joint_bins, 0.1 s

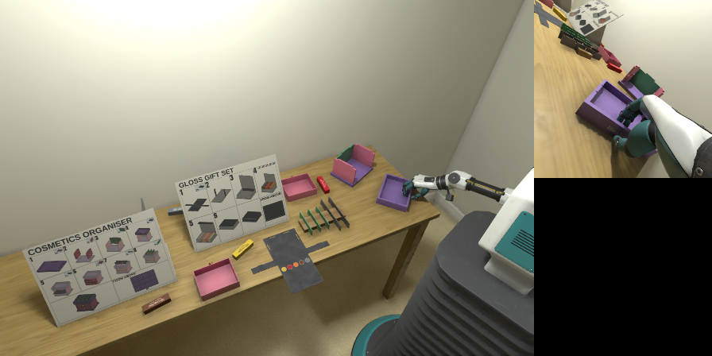R joints -11 34 92 71 -30 -46, 422 -352 804, 32 13 -94, 87 36 35, 21, tips 15 29 124, 24 65 126, 6 65 125, -10 40 66, -22 39 60. Torso joints 451. Base. Camera 20 846 1981, 55 -47 -69, -67 -75 -2

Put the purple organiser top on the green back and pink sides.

127 129 129 129 129 128 37 128 132 128 128 123 129 128 124 129 128 128 128 128 128 128 128 128 128 128
